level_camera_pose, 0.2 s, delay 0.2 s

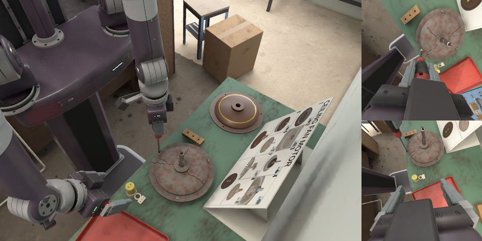R -174 658 274, 39 82 42, 73 0 -68, 94. L -67 659 476, 0 100 0, 14 0 -99, 33. Base. Camera 865, 0 80 60, 100 0 0
R457665319539582542573500432094 L483665369500600500514500401033 B500500500

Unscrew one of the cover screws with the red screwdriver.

L483665368500600500452500412023
